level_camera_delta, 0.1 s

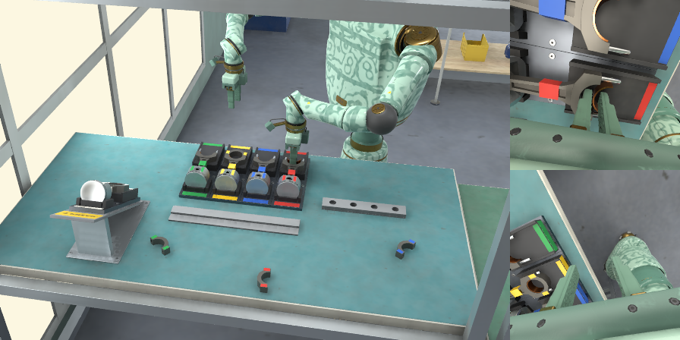R -65 991 1866, 1 100 0, 33 0 94, 50. L 139 1091 1639, 0 100 0, 20 0 98, 11. Base. Camera 1152, 0 57 82, 100 -1 0

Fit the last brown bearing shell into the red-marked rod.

R500500500 L500490500 B500500500
